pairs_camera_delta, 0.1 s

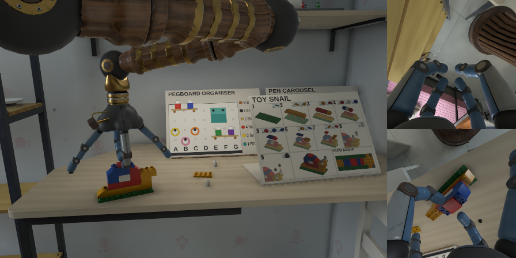R -206 103 818, 2 97 22, -40 -20 90, 44, tips 0 -32 163, 139 0 163, 0 32 163, -137 0 165. L -799 -77 759, 2 97 23, 99 2 -17, 30, tips 0 25 178, 25 0 178, 0 -25 178, -25 0 178. Camera 374, -2 -97 -23

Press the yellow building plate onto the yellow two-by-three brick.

R: position x=+0 y=-2 z=-1 grip=-1 thumb thumb_x=+0 thumb_y=+0 thumb_z=+0 index index_x=+6 index_y=+0 index_z=-5 middle middle_x=+0 middle_y=-3 middle_z=-1 ring ring_x=-8 ring_y=+0 ring_z=-6 | L: position x=+0 y=+0 z=+0 grip=+1 index index_x=+0 index_y=+0 index_z=+0 middle middle_x=+0 middle_y=+0 middle_z=+0 ring ring_x=+0 ring_y=+0 ring_z=+0
